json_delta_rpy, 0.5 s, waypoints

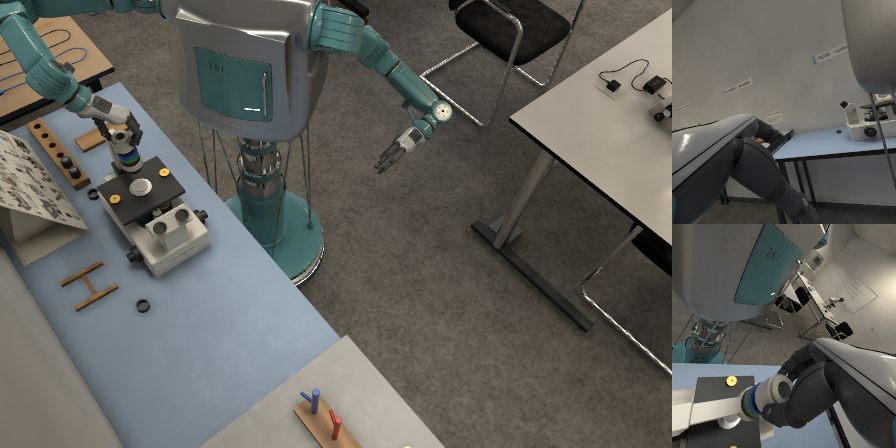R 348 -205 367, 0 0 -100, -21 98 0, 40, tips 16 17 124, 21 72 125, 4 73 125. L 45 399 150, 46 -58 -67, -83 -1 -55, 96, tips 15 12 123, 21 -106 124, 4 -106 125. Base. Camera 1142 481 1471, -54 -10 -84, -26 96 6

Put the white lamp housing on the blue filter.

{"right": {"position": {"x": -2.1, "y": 2.6, "z": -8.1}, "rotation": {"roll": 0.1, "pitch": -1.0, "yaw": 0.0}, "grip": 0.26, "thumb": {"thumb_x": 0.5, "thumb_y": 17.1, "thumb_z": -2.9}, "index": {"index_x": -0.3, "index_y": -9.7, "index_z": -2.0}, "middle": {"middle_x": 0.5, "middle_y": -7.6, "middle_z": -2.4}}, "base": {"forward": 0.0, "left": 0.1, "turn_left": 0.0}}
